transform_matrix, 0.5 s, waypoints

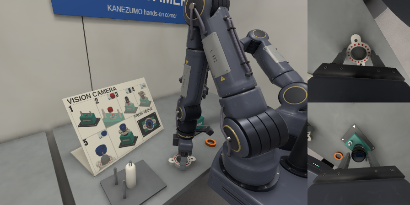R 404 -19 135, 0 0 -100, 79 -61 0, 53. L 266 207 14, 0 0 -100, -72 69 0, 73. Base. Camera -56 605 486, 73 -55 -40, -59 -80 3
right matrix: 0.608 0.794 0.000 0.404 0.794 -0.608 -0.001 -0.019 -0.001 0.001 -1.000 0.135; gripper: 0.053
left matrix: -0.693 -0.721 0.001 0.266 -0.721 0.693 -0.002 0.207 0.000 -0.002 -1.000 0.014; gripper: 0.073
base: 0.000 0.000 0.000

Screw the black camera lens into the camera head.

right matrix: 0.535 0.845 -0.001 0.403 0.845 -0.535 -0.001 -0.018 -0.001 0.000 -1.000 0.135; gripper: 0.038
left matrix: -0.692 -0.722 -0.002 0.266 -0.722 0.692 -0.001 0.207 0.002 0.000 -1.000 0.013; gripper: 0.063
base: 0.000 0.000 0.001
